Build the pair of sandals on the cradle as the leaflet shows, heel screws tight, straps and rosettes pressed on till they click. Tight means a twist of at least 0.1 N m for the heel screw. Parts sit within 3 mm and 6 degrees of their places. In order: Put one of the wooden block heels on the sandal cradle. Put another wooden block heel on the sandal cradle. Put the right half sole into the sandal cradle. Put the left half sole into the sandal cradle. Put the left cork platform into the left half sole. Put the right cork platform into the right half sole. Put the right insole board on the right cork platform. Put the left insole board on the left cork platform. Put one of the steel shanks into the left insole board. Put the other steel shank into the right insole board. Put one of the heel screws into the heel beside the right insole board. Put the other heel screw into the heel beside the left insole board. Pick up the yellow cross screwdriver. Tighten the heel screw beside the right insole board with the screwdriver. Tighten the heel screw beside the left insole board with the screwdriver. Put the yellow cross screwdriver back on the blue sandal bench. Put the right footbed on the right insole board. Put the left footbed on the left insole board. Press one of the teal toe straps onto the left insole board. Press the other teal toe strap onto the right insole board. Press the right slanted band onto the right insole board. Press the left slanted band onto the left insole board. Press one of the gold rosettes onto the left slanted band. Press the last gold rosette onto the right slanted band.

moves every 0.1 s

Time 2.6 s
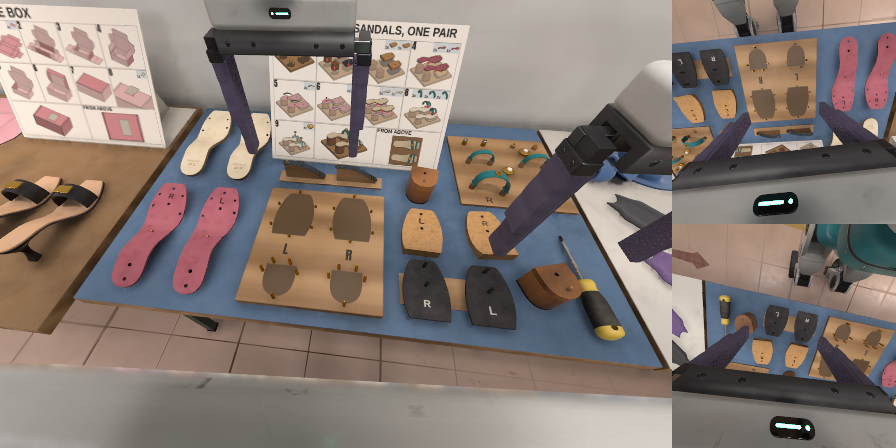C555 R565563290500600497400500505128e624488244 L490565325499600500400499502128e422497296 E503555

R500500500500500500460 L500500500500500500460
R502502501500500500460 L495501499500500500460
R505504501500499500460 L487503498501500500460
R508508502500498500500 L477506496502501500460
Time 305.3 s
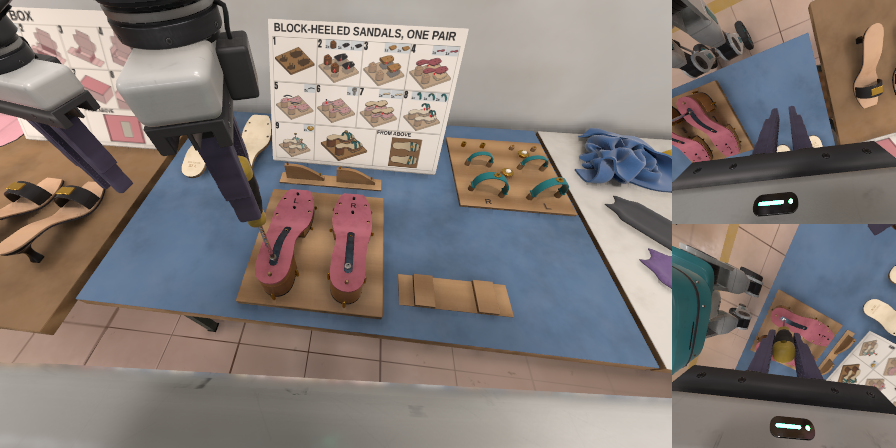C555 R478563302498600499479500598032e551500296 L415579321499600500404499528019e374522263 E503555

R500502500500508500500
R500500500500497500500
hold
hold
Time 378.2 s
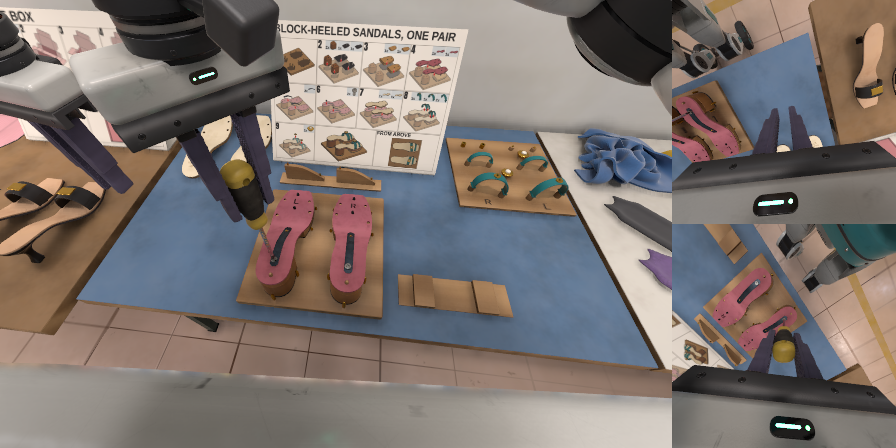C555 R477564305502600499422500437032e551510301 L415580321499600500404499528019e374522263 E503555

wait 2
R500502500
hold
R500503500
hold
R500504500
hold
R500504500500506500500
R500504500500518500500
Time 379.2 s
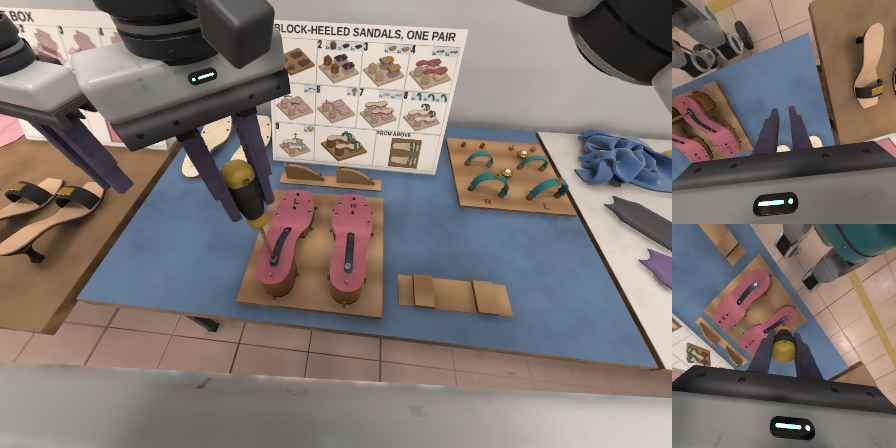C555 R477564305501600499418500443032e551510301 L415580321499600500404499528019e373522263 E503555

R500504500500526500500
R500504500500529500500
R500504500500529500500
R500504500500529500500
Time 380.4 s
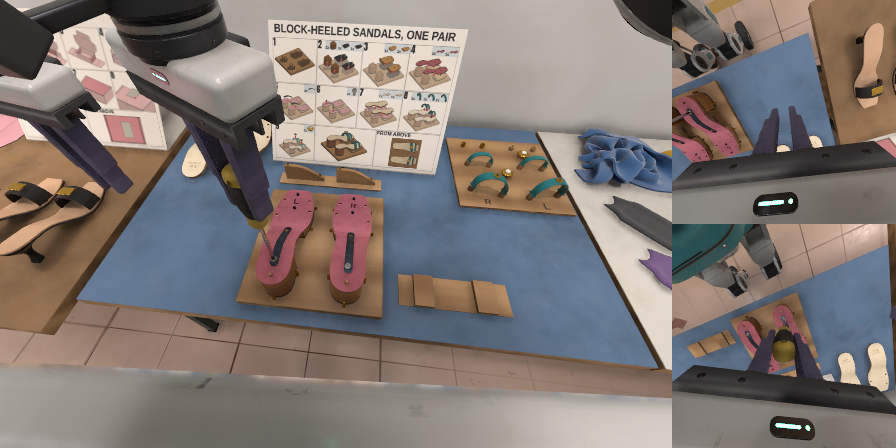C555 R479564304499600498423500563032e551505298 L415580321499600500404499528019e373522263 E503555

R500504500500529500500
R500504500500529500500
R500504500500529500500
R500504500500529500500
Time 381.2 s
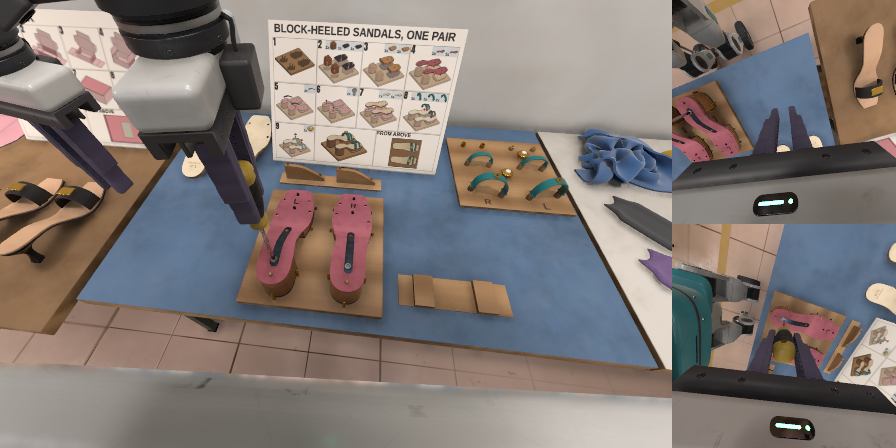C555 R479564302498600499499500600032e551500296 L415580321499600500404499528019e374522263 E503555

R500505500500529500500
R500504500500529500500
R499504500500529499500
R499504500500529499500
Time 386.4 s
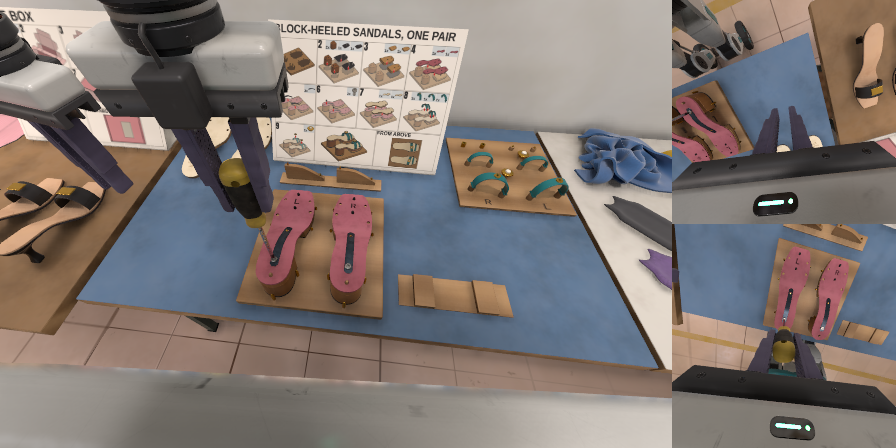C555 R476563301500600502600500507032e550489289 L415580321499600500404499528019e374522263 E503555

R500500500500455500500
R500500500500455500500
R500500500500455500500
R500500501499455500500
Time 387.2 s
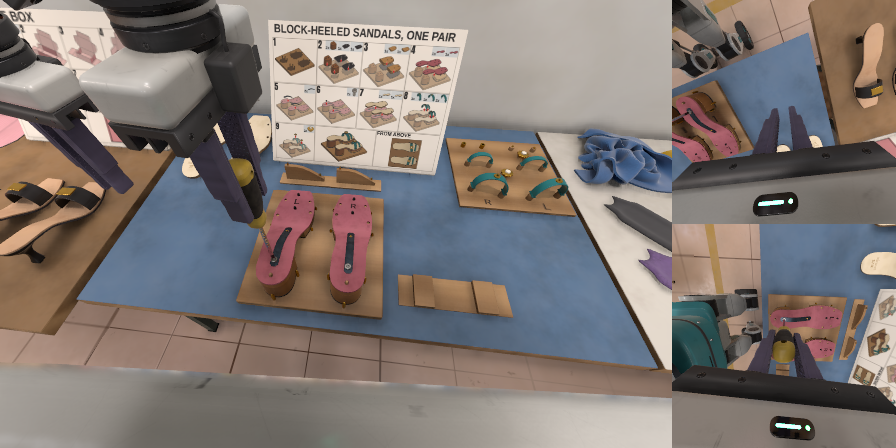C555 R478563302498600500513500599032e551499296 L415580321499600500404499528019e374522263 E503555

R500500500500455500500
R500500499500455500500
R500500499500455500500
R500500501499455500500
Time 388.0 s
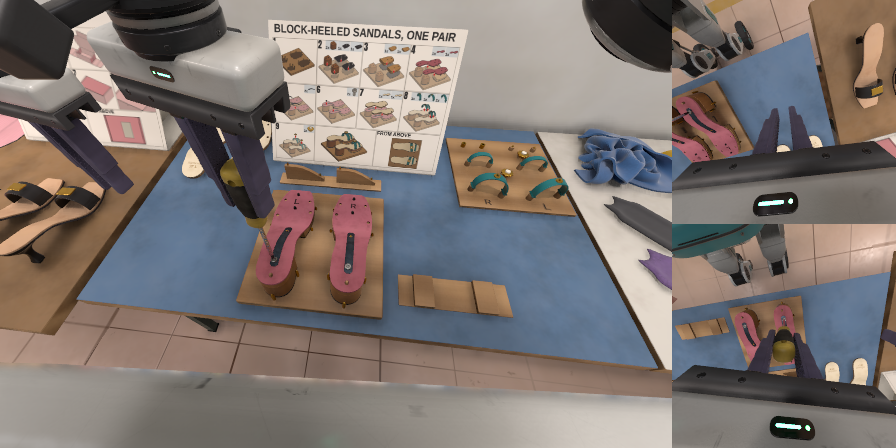C555 R478563304499600498406500533032e551508300 L415580321499600500404499528019e374522263 E503555

R499500500500455499500
R501500500500455500500e499504501
R500500500500455500500e502495498
R500499500500455500500
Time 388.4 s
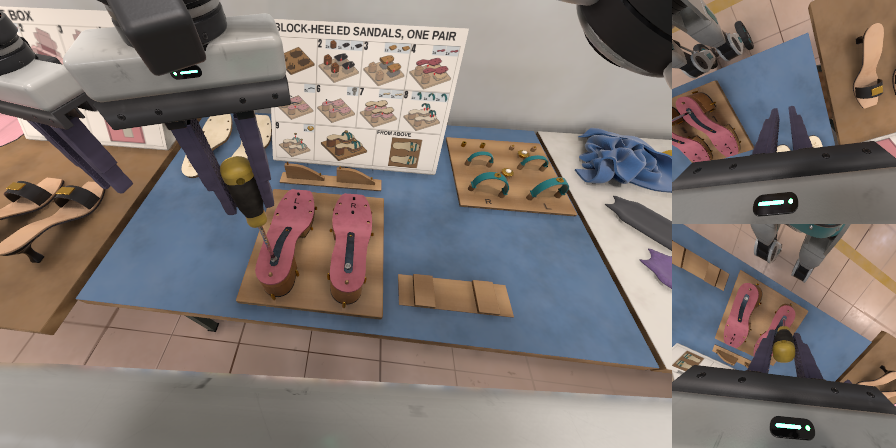C555 R477563305501600498406500466032e551509300 L415580321499600500404499528019e373522263 E503555

R500499500500455500500e500501501
R500500500500466500500
R500500500500484500500
hold
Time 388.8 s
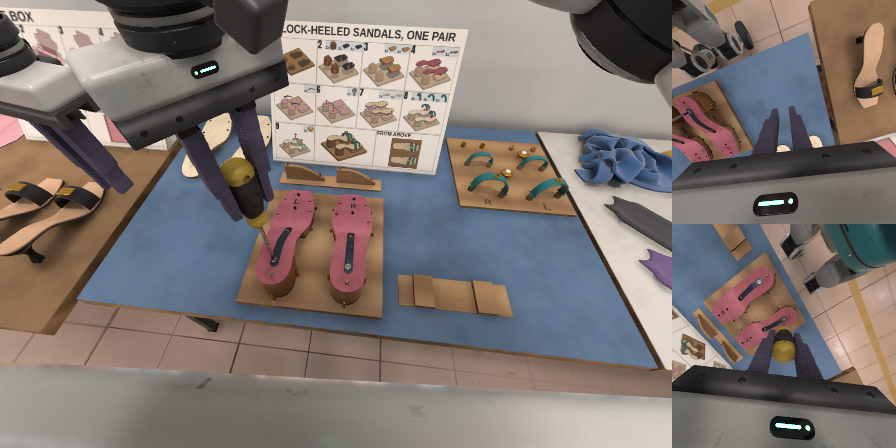C555 R477563305502600498427500432032e551510300 L415580321499600500404499528019e374522263 E503555

R500500500
R500500500500500500500
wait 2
R500500500
R500501500
R500502500
R500503500
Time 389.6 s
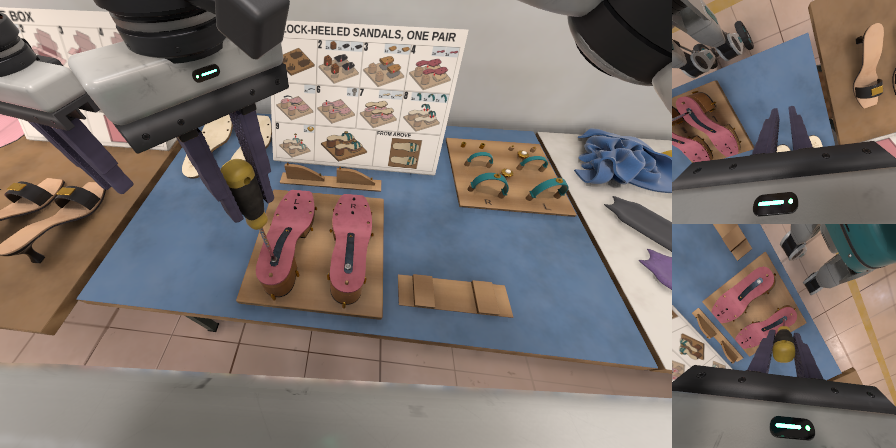C555 R477564305502600498427500432032e551510301 L415580321499600500404499528019e374522263 E503555

R500503500
R500503500
R500502500
R500503500
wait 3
R500502500
hold
R500503500
R500504500
hold
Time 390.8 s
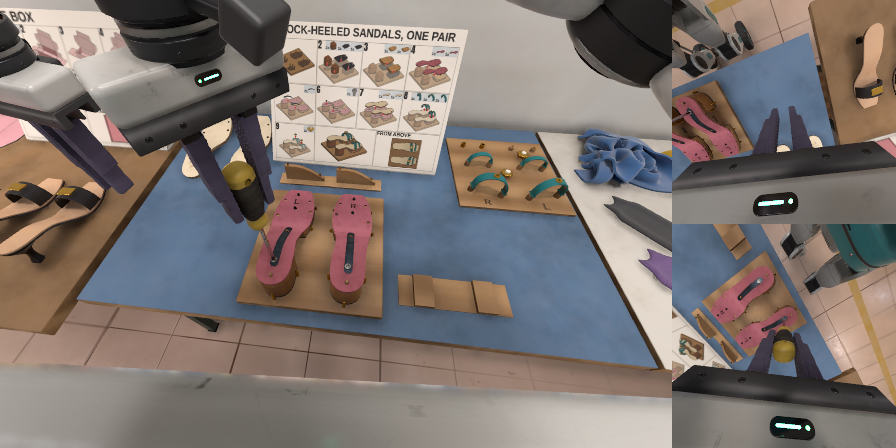C555 R477565305502600499427500432032e551511301 L415580321499600500404499528019e373522263 E503555

R500504500500506500500
R500504500500518500500
R500504500500526500500
R500504500500529500500
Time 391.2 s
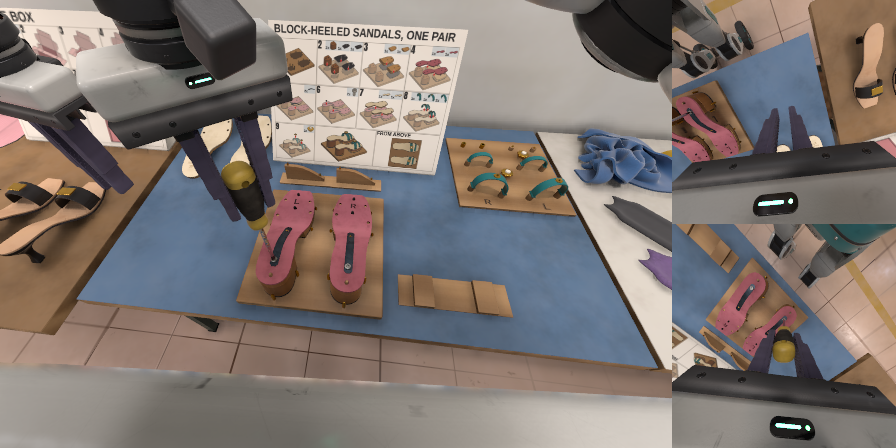C555 R477565305501600499411500454032e551510301 L415580321499600500404499528019e373522263 E503555

R500504500500525500500
R500504501499518500500
R500500500500492500500
hold
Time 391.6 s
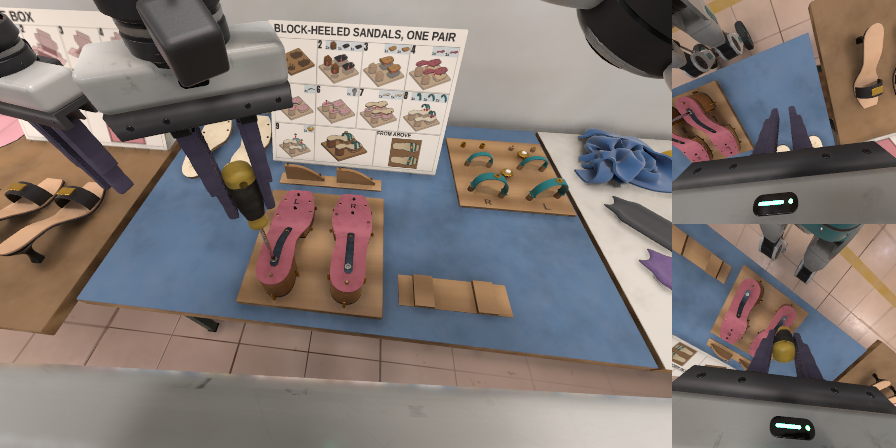C555 R477564305501600498408500461032e551509300 L415580321499600500404499528019e374522263 E503555

R500500500
hold
hold
R500496500 Le501505501
R500493500
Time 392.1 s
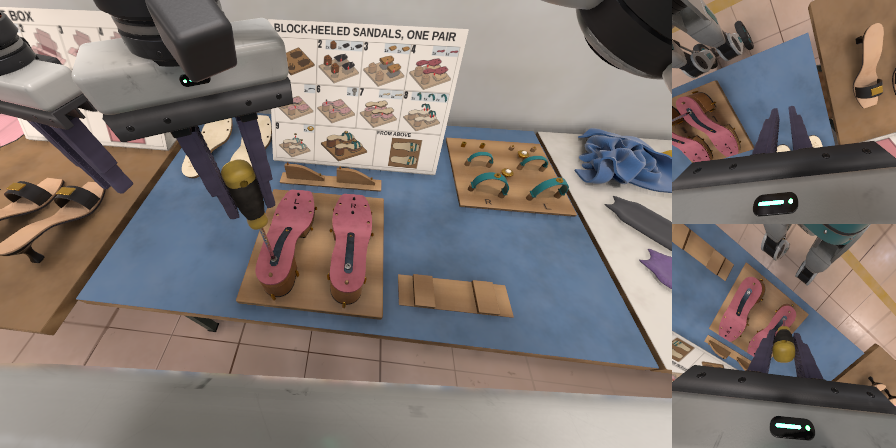C555 R477563305501600498408500460032e551509300 L415579321499600500404499528019e374522263 E503555

R500494500
hold
hold
hold
hold
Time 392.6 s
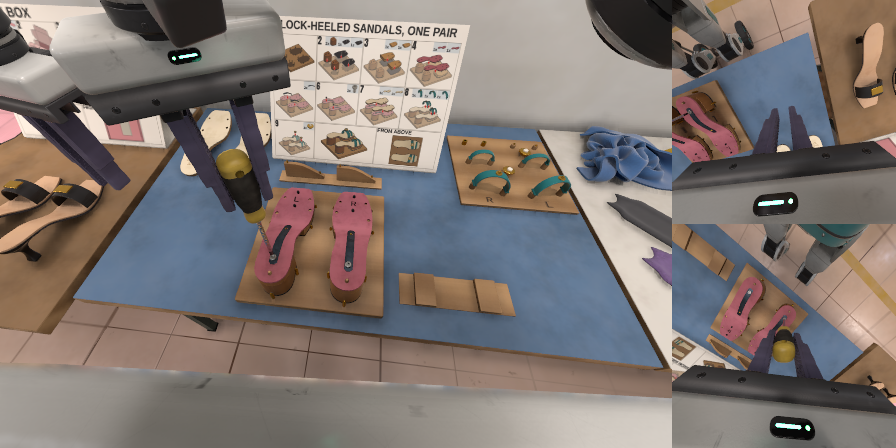C555 R477561305501600499408500460032e551508299 L415578321499600500404499528019e374521263 E503555

R500491501499503500500
R501484500499506500500e499486494
R504485500500509500500e503481492
R507491503500512500500
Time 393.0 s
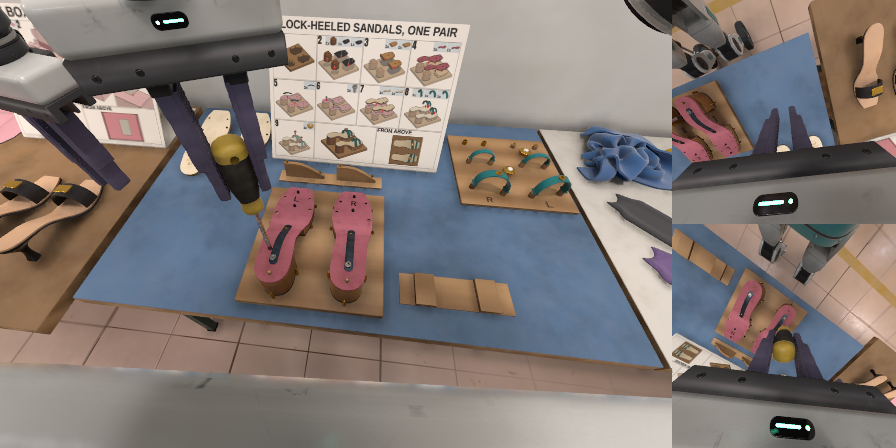C555 R478556305501600498405500468032e551503297 L415578321499600500404499528019e374521263 E503555

R509495507499515500500
R511498508499517500500
R511499507500517500500
R509499506500517499500
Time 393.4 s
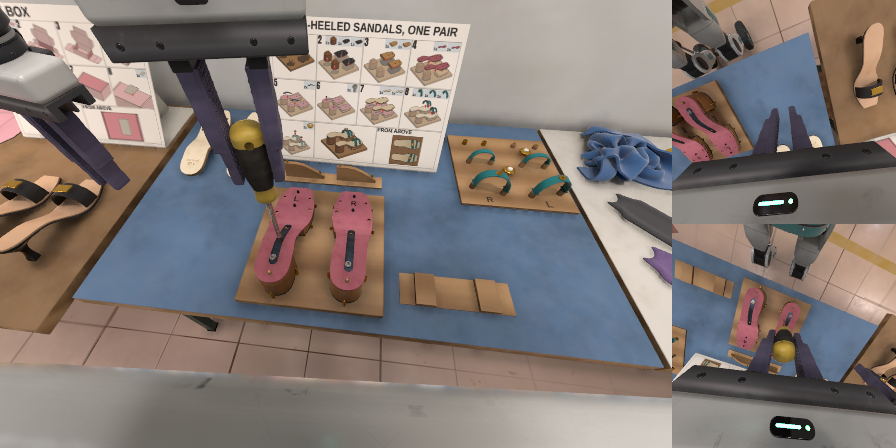C555 R483554308500600497400500492032e555501297 L415578321499600500404499528019e374521263 E503555

R509498506500517499500e508493498
R511498507500517500500
R511498505501517500500
R511498506500517500500
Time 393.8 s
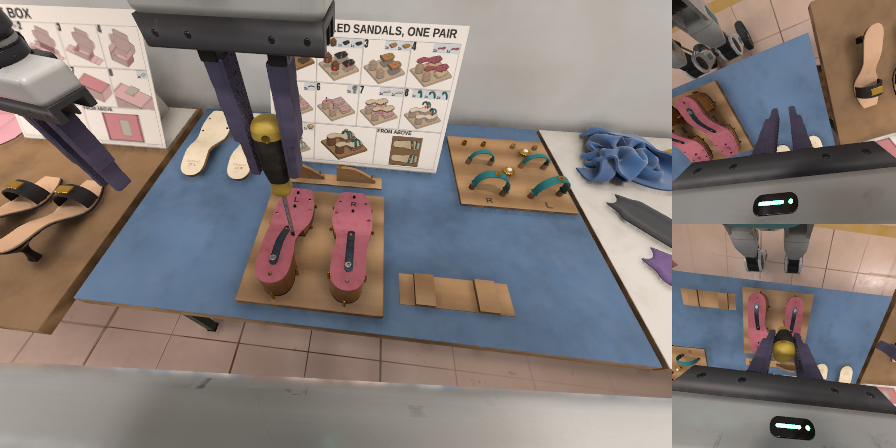C555 R488554310500600497402500518032e559499297 L415578321499600500404499528019e374522263 E503555

R510498507500517500500
R510499507500517500500
R510499506500517500500
R510498506500517500500
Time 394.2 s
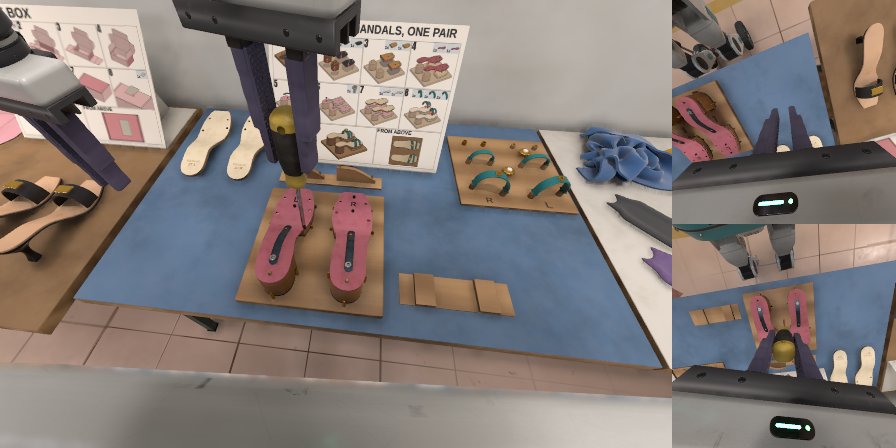C555 R492554313499600497410500543032e563498296 L415578321499600500404499528019e374522263 E503555

R510498507500517500500
R511499507500517500500
R511498507500517500500
R510498507500517500500
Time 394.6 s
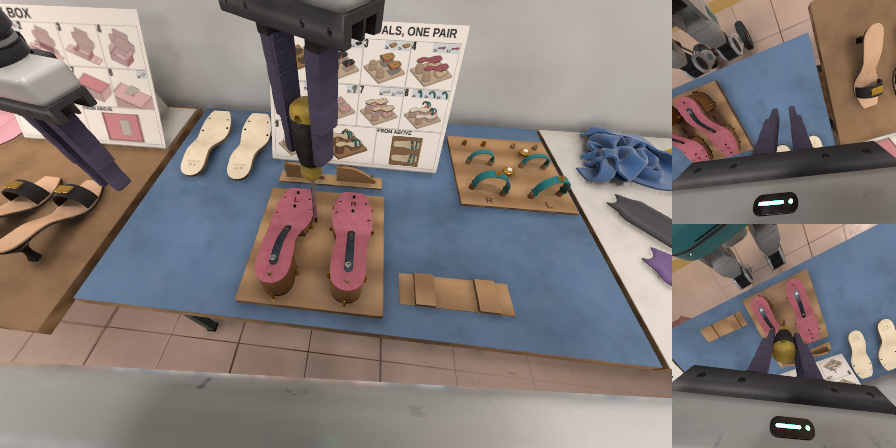C555 R497553315498600498424500565032e567497296 L415578321499600500404499528019e374522263 E503555

R511500508500517502500
R512502508501517504500
R512504509501516506500e524500496
R511505508502514508500
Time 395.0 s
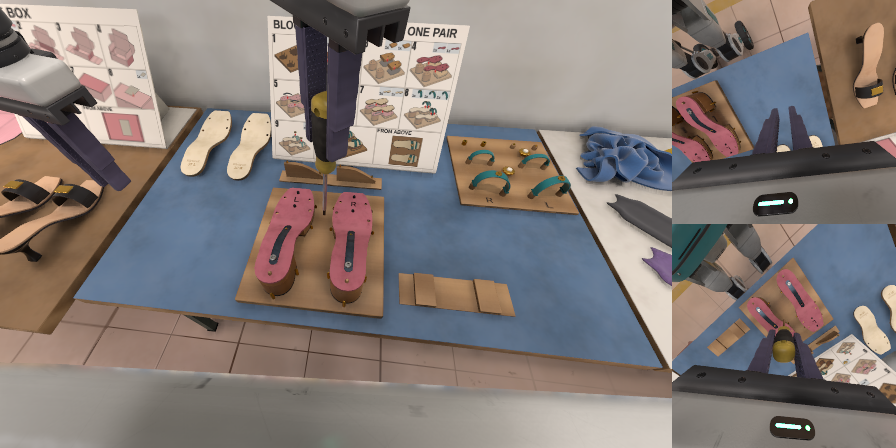C555 R502554319492600500443496582032e575497295 L415578321499600500404499528019e374522263 E503555

R511507508502513510500e532510498
R512508508503513511500
R512508509503513511500
R511507509503512511500
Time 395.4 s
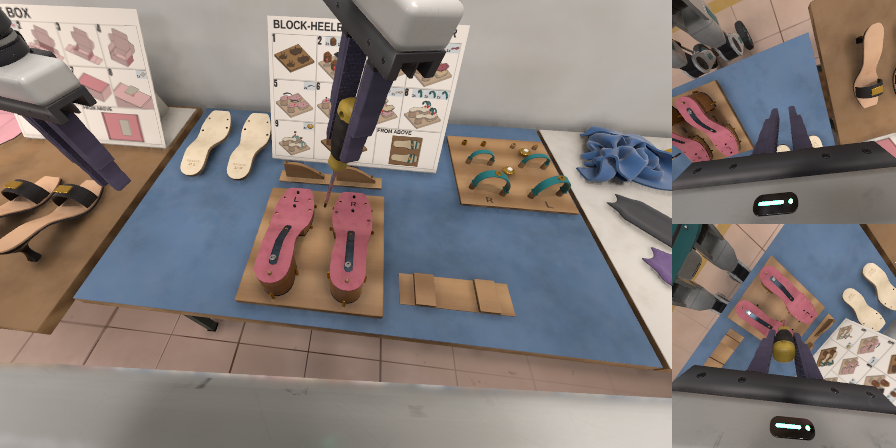C555 R507557322477597507462484591032e590501293 L415578321499600500404499528019e374521263 E503555

R511507510502512511500
R511507511502513511500
R511508510503513511500
R512507510503512511500
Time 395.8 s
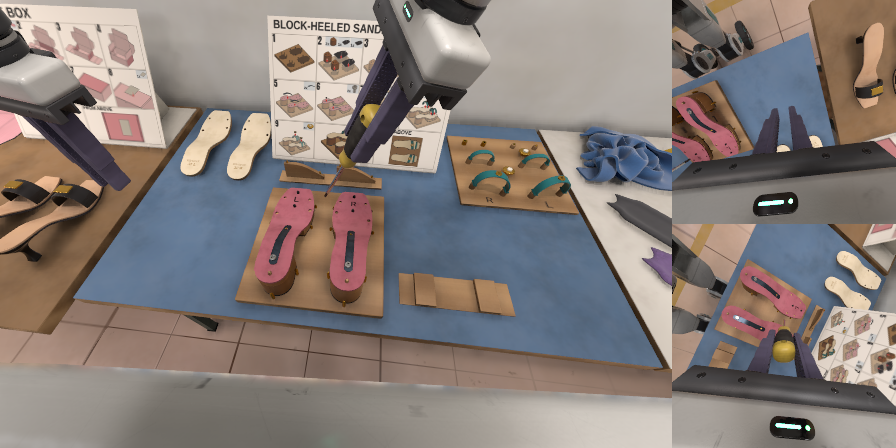C555 R511561326463591516484476596032e603507289 L415578321499600500404499528019e374522263 E503555

R512506510503512511500
R511507510503513511500
R511507510503513511500
R511506509503511510500
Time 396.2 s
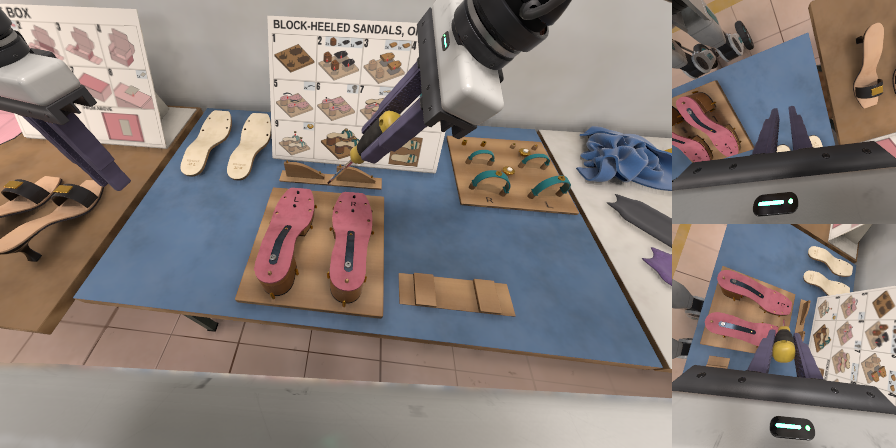C555 R516564331452583529507471595032e614513283 L415578321499600500404499528019e374522263 E503555

R507504505502507506500
R502501502
hold
hold
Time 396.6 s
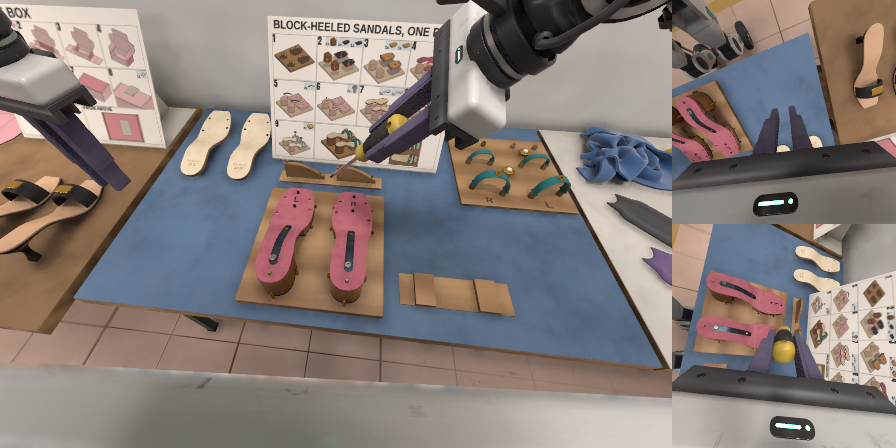C555 R517566332450580533514470594032e617515281 L415578321499600500404499528019e374522263 E503555

R506502505501505505500
R512506508503511510500
R514507510503513512500
R515507510503512512500
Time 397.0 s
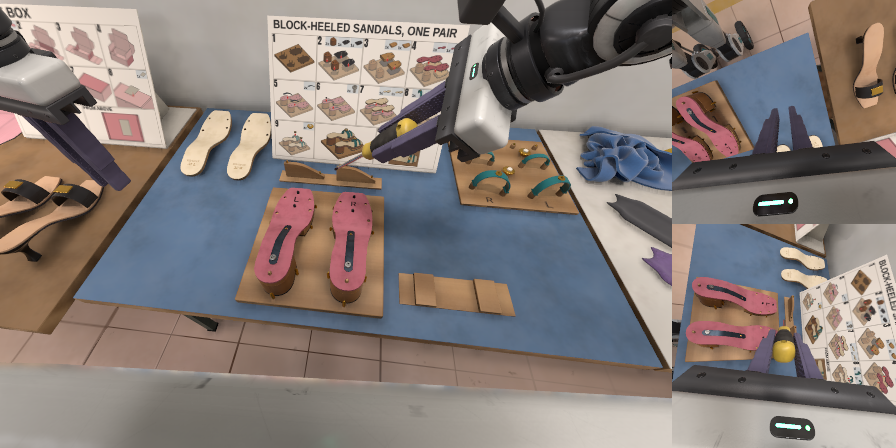C555 R521568335446573542530470591032e623520276 L415578321499600500404499528019e374521263 E503555

R513507511503512511500
R513506510503513511500
R513506510503513511500
R513506510503513511500
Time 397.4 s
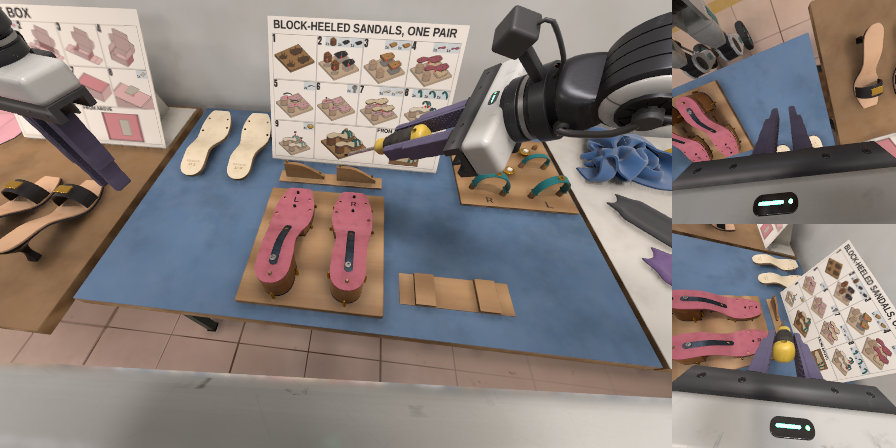C555 R526571340444561556551473582032e630527269 L415578321499600500404499528019e374522263 E503555

R515506511503512511500
R516506511503512512500
R515506509503513512500
R514506509503513511500
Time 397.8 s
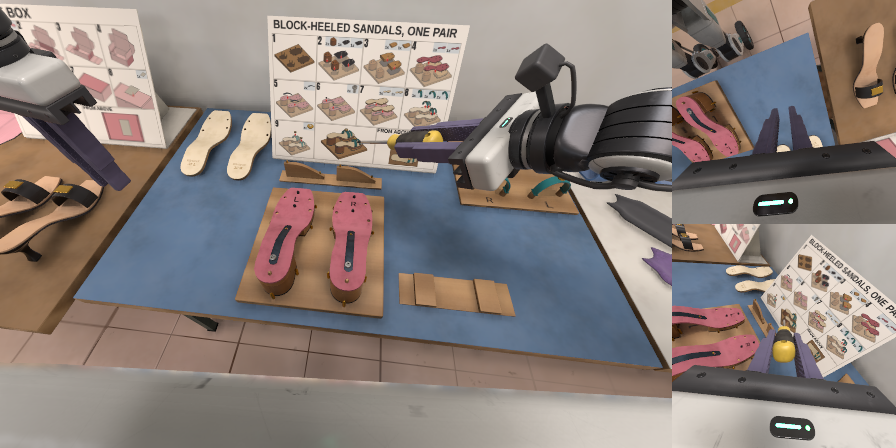C555 R532574345446549568570481569032e634534263 L415578321499600500404499528019e374521263 E503555

R515506509504513511500
R517507509504512511500
R516505507503510509500
R514504504503508507500
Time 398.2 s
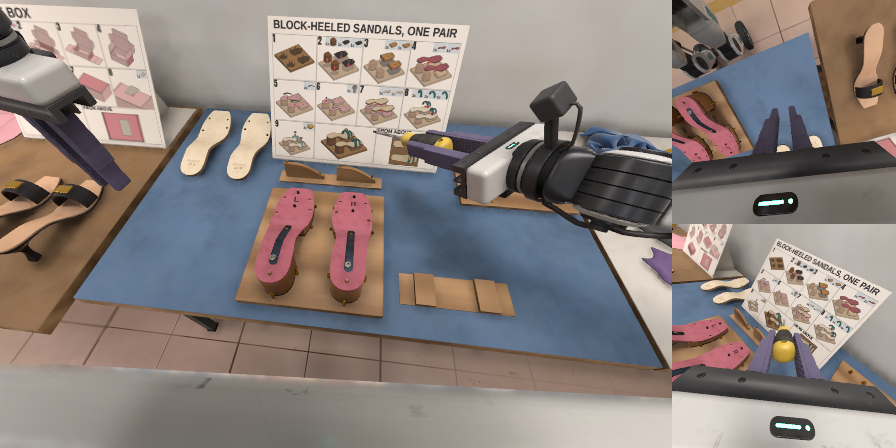C555 R539576349452537579583490555032e635541258 L415578321499600500404499528019e374522263 E503555

R513503502503507506500e503517488
R514502502502506505500e502526484
R514502501502505504500e500530482
R514503500503504503500e499530480
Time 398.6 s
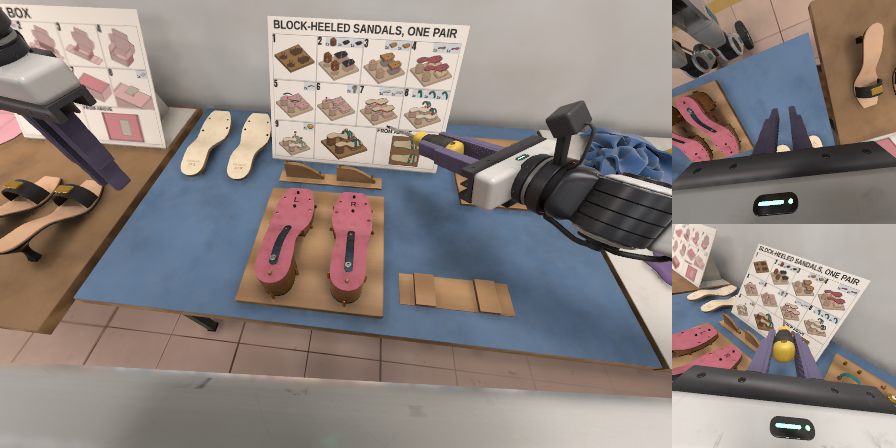C555 R544578350457531585588496547032e636551252 L415578321499600500404499528019e374522263 E503555

R513503499503504503500e497530480
R512502499502504503500e496529480
R514502500502503502500e494527480
R514502500502503502500e494525481
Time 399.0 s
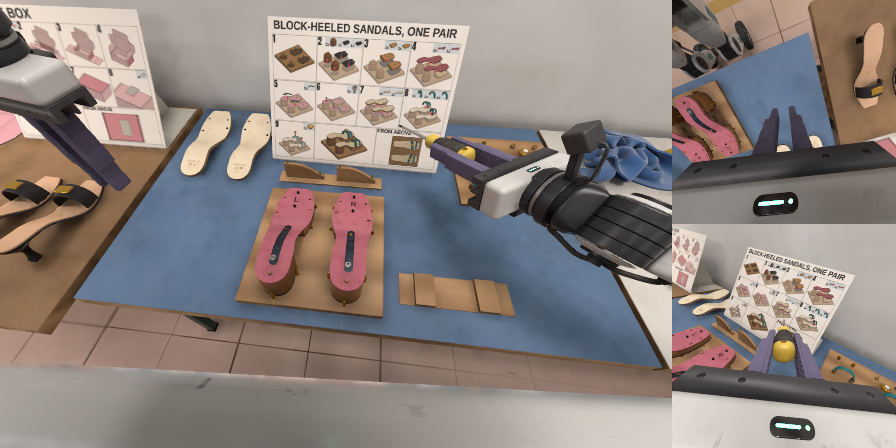C555 R550579349460527588590498542032e635563243 L415578321499600500404499528019e374522263 E503555

R516503498503504503500e493524478
R522503496504505503500e492524469
R530503494504505503500e490522462
R535506492505505503500e489518458
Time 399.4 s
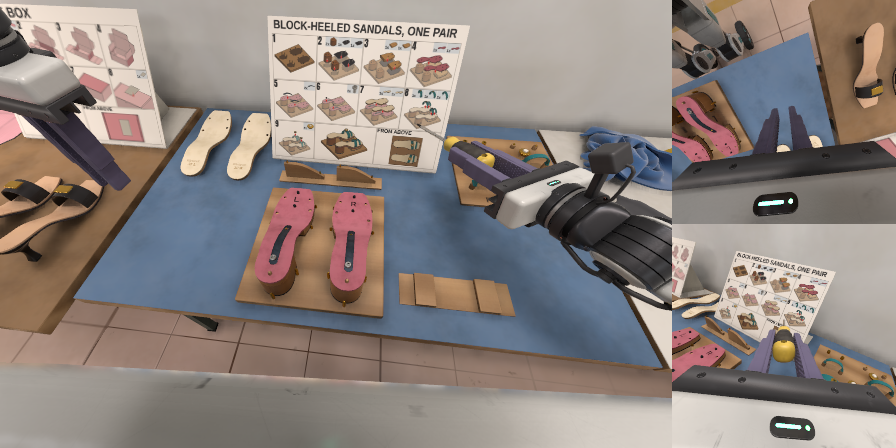C555 R559580348464521591593500537032e632573230 L415578321499600500404499528019e374522263 E503555

R540507489506506503500e488515453
R545506487507506502500e485512452
R547505486507506502500e485507455
R547505485506506502500e486501460
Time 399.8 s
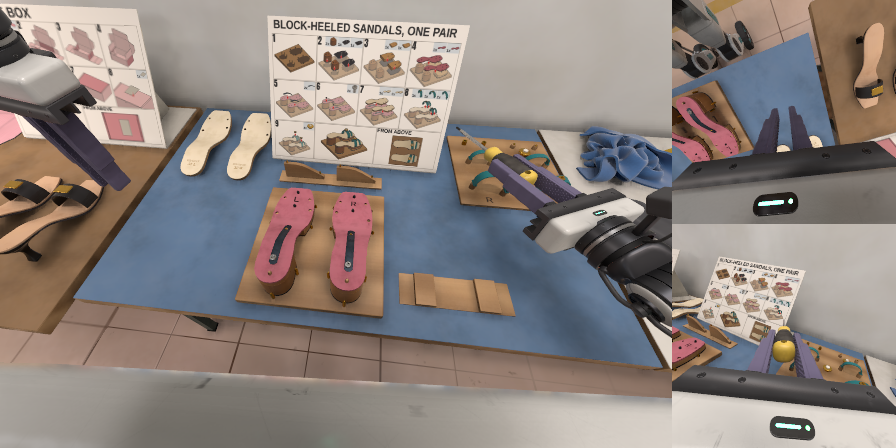C555 R578583343470511595595500530032e628576210 L415578321499600500404499528019e374522263 E503555

R547506483506506502500
R545507479506508502500
R541509472504510502500
R537512467503511501500
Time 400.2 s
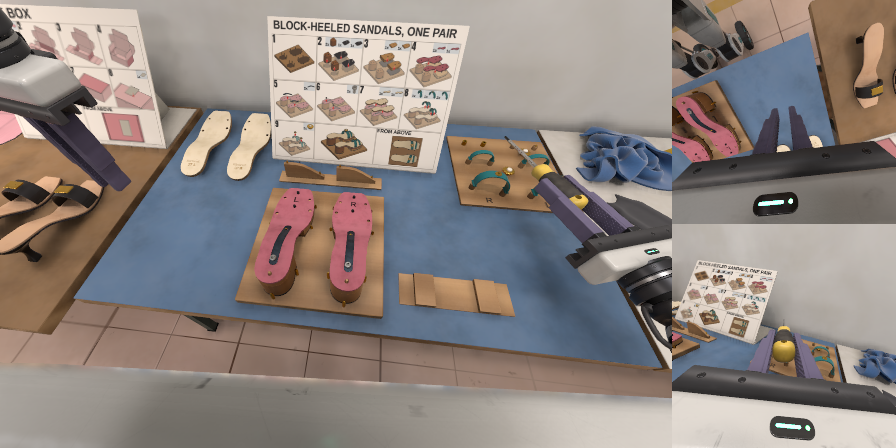C555 R598586334481503598598501519032e622573193 L415578321499600500404499528019e374522263 E503555

R531512462501512500500
R525513459500514500500
R521512457499514501500
R519516457500512501500e462492465
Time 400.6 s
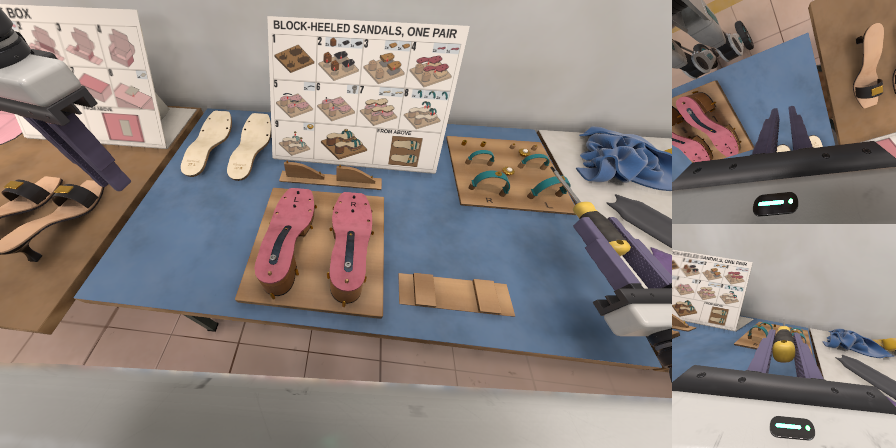C555 R610592316501503600600501499032e606573175 L415578321499600500404499528019e374522263 E503555

R513523459500509500500
R508527463500506500500
R503526470e483490486
R500523477e482498491
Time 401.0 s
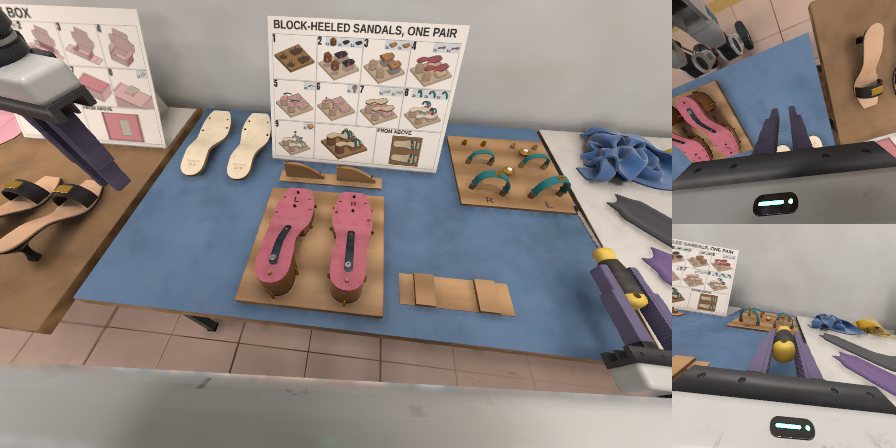C555 R615602300510503599599501490032e596567165 L415578321499600500404499528019e374521263 E503555

R498518484e484502494
R498512490
R499506495e495501498
hold
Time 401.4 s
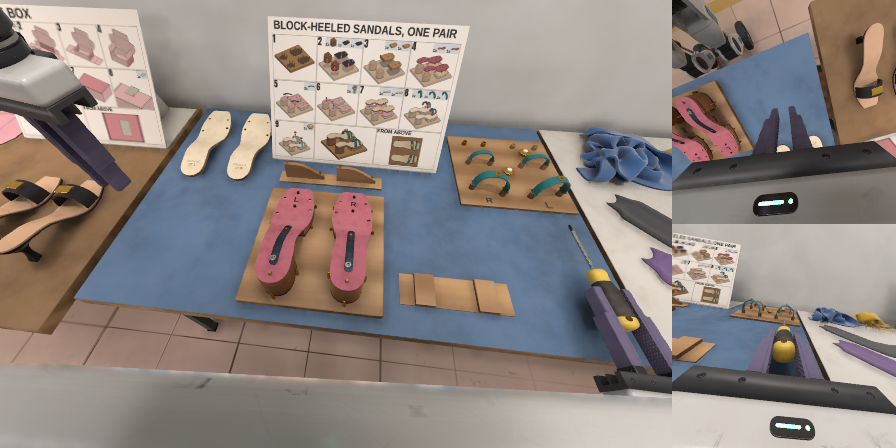C555 R614608295510504599599501490032e591568163 L415578321499600500404499528019e374522263 E503555

hold
hold
R500503499
R500506498
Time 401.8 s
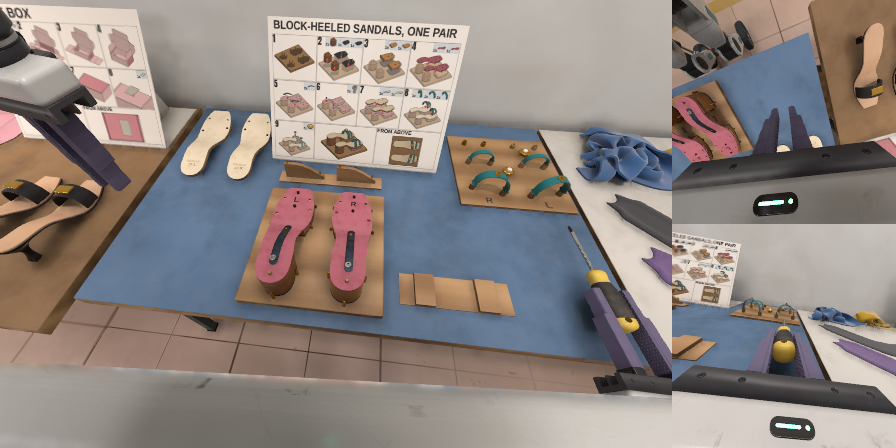C555 R614609295510504599600501490032e591568163 L415578321499600500404499528019e374522263 E503555

R500509497e503500501
R500511497
R500510497
R500508498e504499501
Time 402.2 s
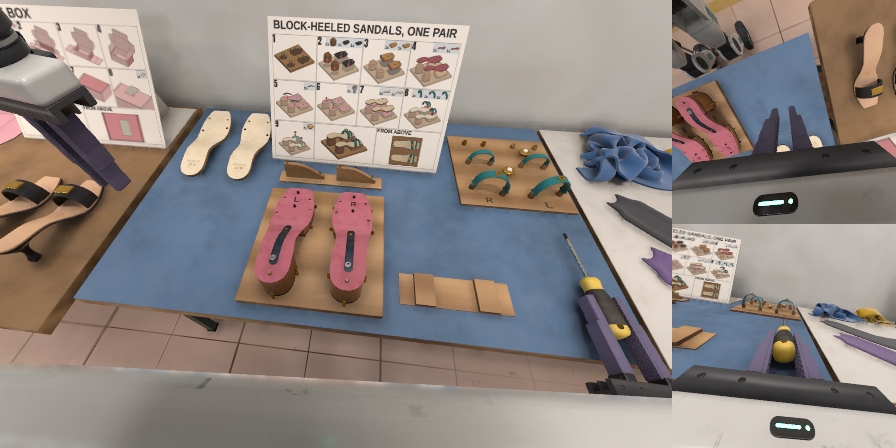C555 R615613293510503599599501490032e591569164 L415578321499600500404499528019e374522263 E503555

hold
hold
R500500500
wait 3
R500501500e504498500
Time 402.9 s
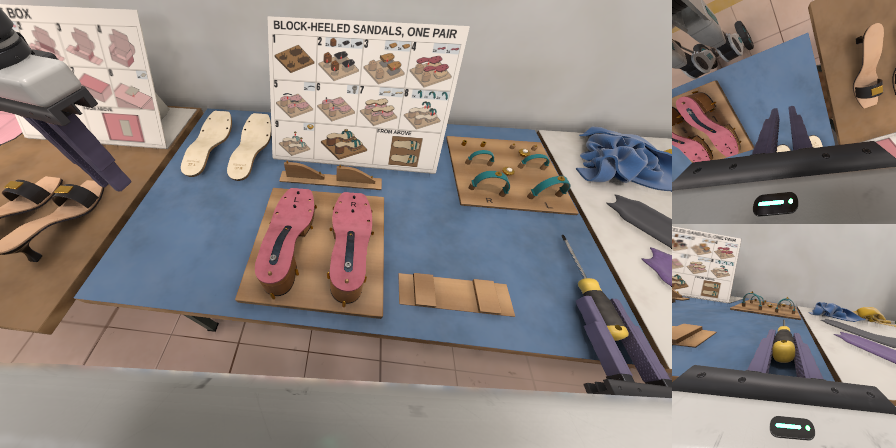C555 R615614293510504599599501490032e592569164 L415578321499600500404499528019e374522263 E503555

hold
R500501500
R500501500
R500501500
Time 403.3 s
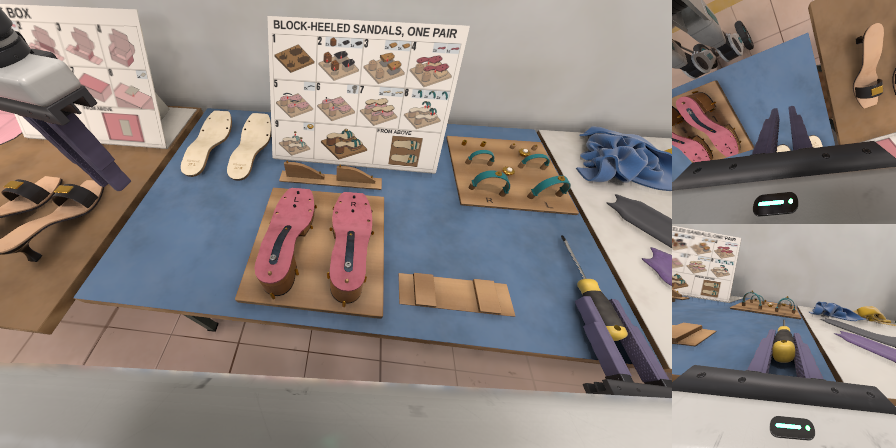C555 R615614293510504599599501490032e593568164 L415578321499600500404499528019e374522263 E503555

R500501500e504498500
R500502500
R500502500
R500501500
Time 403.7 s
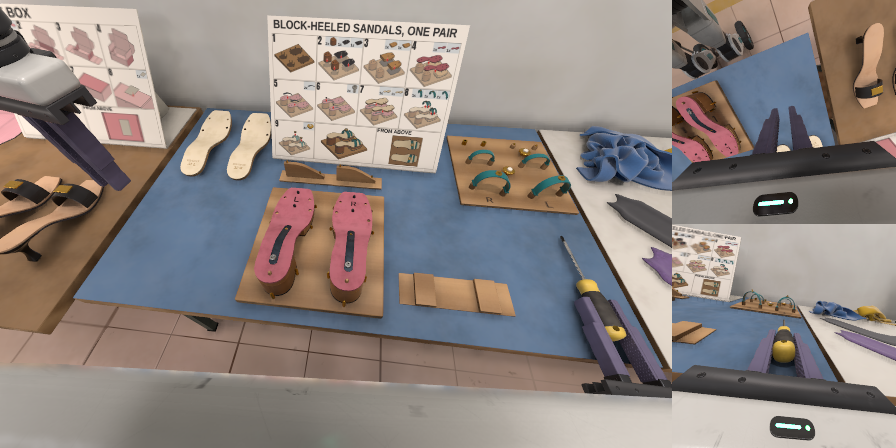C555 R615615293510504599600501490032e595568165 L415578321499600500404499528019e374521263 E503555

R500502500
hold
hold
R500501500499500500524
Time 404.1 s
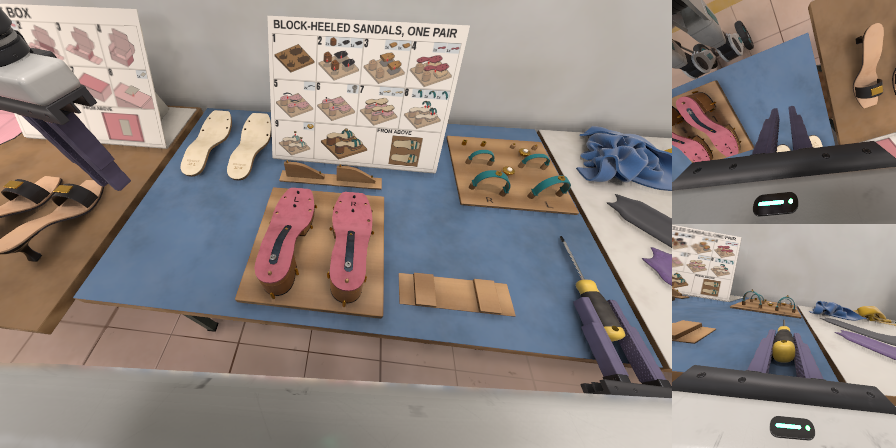C555 R615615293510503599600501490032e595568165 L415578321499600500404499528019e374521263 E503555

hold
hold
hold
hold
